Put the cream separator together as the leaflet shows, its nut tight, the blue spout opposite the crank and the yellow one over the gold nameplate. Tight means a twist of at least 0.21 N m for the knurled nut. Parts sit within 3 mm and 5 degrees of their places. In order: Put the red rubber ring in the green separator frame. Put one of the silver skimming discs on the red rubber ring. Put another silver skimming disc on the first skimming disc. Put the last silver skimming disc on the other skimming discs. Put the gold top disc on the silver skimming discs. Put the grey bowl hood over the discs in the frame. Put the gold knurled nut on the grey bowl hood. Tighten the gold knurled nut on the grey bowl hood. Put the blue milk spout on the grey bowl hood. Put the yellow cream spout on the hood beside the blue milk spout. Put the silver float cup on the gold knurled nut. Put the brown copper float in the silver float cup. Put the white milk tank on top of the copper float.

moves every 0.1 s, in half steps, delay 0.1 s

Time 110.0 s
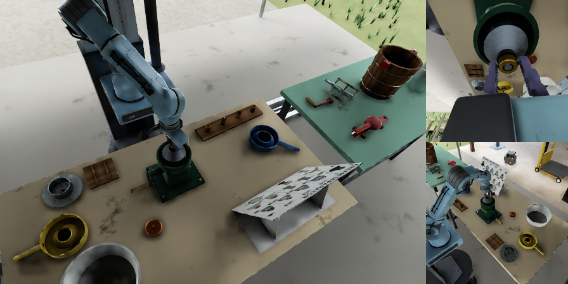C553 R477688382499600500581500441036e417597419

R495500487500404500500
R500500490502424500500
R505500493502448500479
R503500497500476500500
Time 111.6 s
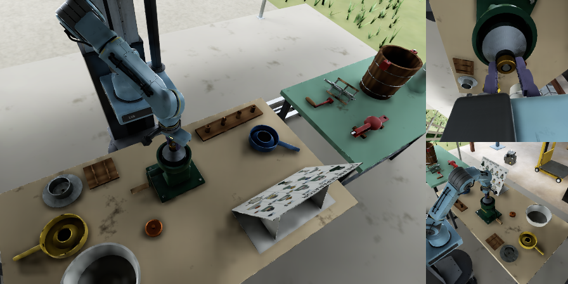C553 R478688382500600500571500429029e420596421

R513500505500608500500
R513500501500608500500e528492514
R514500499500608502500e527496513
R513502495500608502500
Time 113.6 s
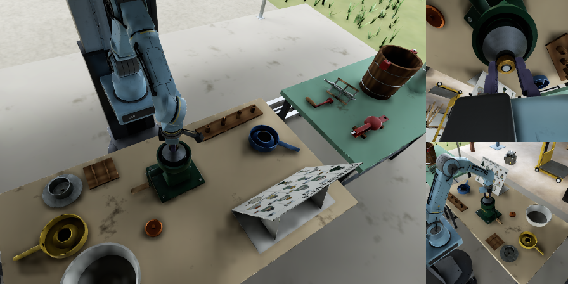C553 R480688376500600500516500599029e447592436

R490500502500558502500
R494500501500530502500
hold
hold
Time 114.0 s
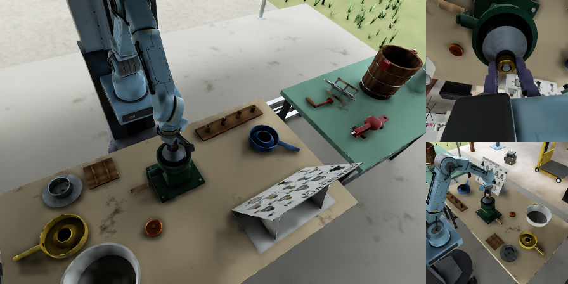C553 R479688376500600500551500586029e449591437

R498500498500500500514
R498500498500500500507
hold
hold
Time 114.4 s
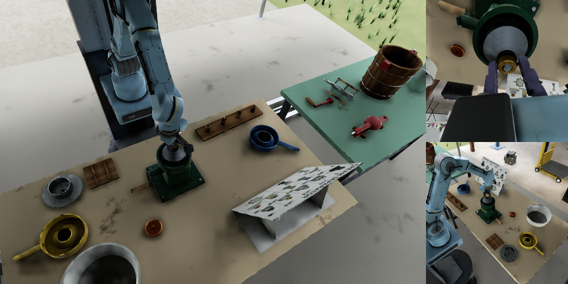C553 R479688376500600500551500586037e448591437

R500500500500494500500
R502500498500474500500
R505500495500450500500
R509500494500422500500
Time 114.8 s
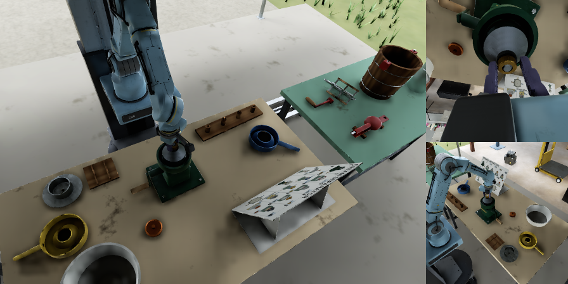C553 R479688376500600500539500592036e447591436

R513500495500402500500
R516500501500392500500
R517502504500392500500
R516500507500390500500
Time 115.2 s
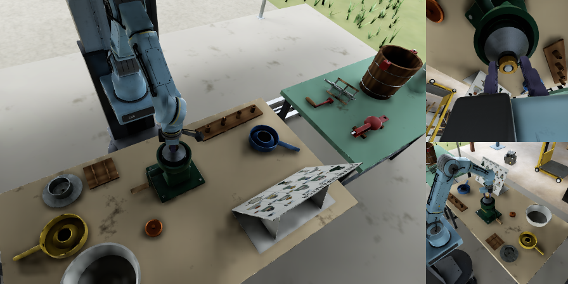C553 R482688375500600500466500594036e444592433

R512500508500394500500e478504484
R510500510500392500500e474504485
R507500513500390500500e477502487
R506500517500392500500e477500491
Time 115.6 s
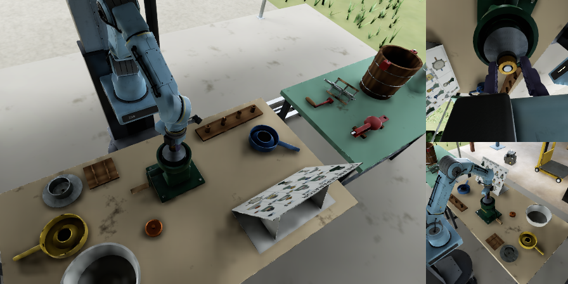C553 R484688377501600500408501540036e439593430

R502500518500392500500
R497500515500392500500
R495500513500392500500
R493502514500392500500
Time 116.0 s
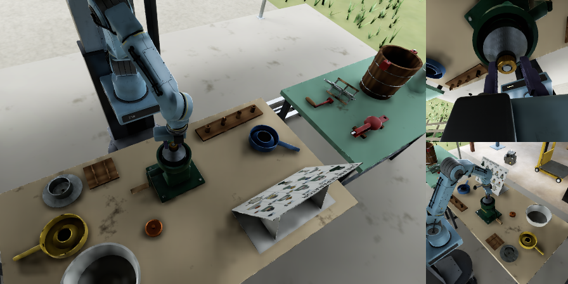C553 R484688381500600500408501460036e434593428

R491502514500394500500
R488500511500392500500e466502487
R485500507500392500500e464504485
R484500503500390500500e464506485
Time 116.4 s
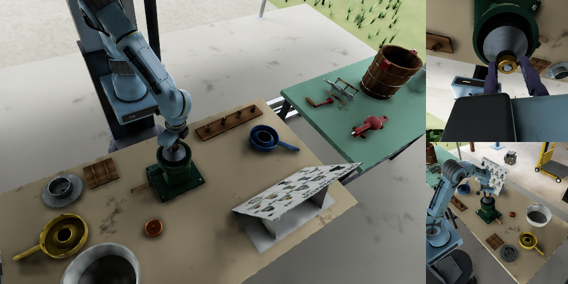C553 R483688383500600501456501410036e430593426

R484500501500390500500
R485500497500390500500
R487500495500394500500
R488500492500394500500
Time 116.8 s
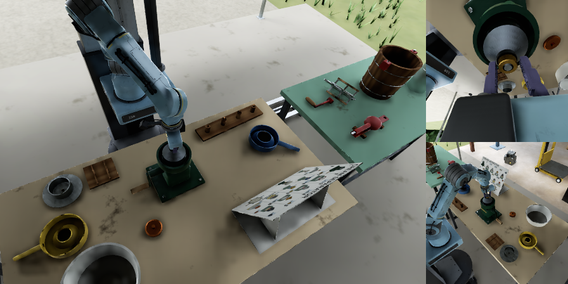C553 R479688383499600500546500411036e421596422

R488500490500398500500
R491502488502400500500e467522472
R495500485502400500500e469524470
R499500486500414500500e478520476
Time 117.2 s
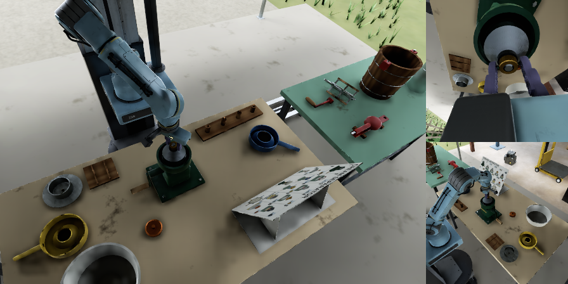C553 R477688381499600500595501469036e414600417

R504500491500438500479
R503500495500466500500
R502502498500488500500
hold
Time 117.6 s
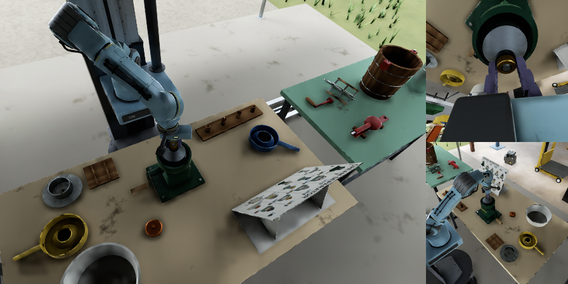C553 R477688379499600500600501508030e413602415

R500500500500504500500
R498500502500522500500
R499500506500544500500
R502500510500572500500
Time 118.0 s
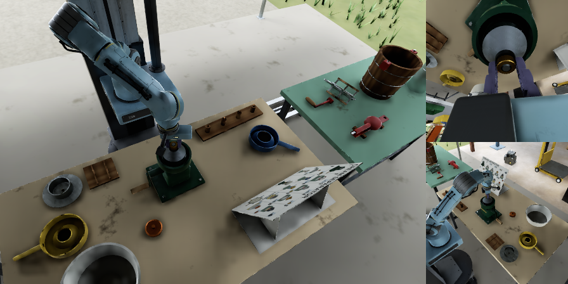C553 R477688380499600500600501498029e414601416

R503500512500594500500
R506500511500602500500
R508500510500604500500
R510500508500606500500e525486519
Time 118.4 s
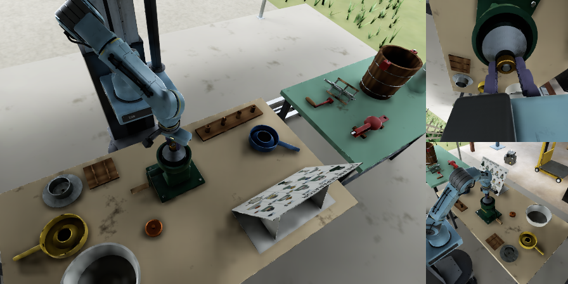C553 R478688382500600500576500435029e420596421

R511500506500608500500
R513500503500608500500
R512500499500606500500
R514500497500610500500
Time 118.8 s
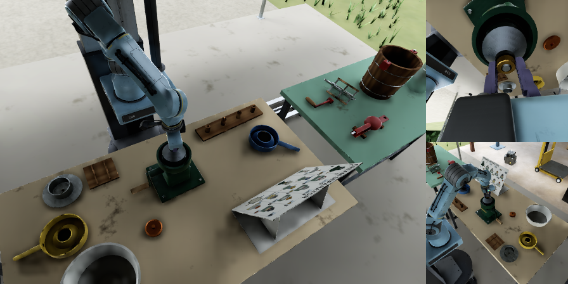C553 R481688383500600501505501400029e426594425

R513500493500608500500
R510500492500606502500e526498509
R510500488500608502500
R507500486500608500500
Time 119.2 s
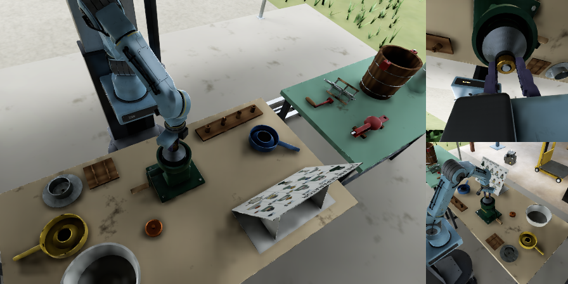C553 R483688382500600501431501428029e432593427

R505500485500610500500
R501500484500608500500
R499500484500608500500
R495500485500610500500
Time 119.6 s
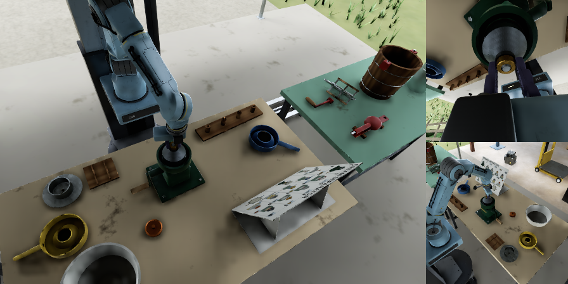C553 R484688379501600500400501502029e439593430

R493500485500608500500e516500509
R489500486500608500500e514500509
R487500488500608500500e517498511
R484500491500608502500e517496513
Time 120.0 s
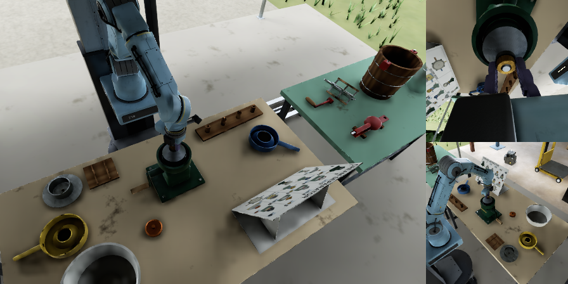C553 R483688377501600500432501574029e443593432

R484500493500610502500
R485500499500610500500
R486498501500608500500
R488498503500592500500
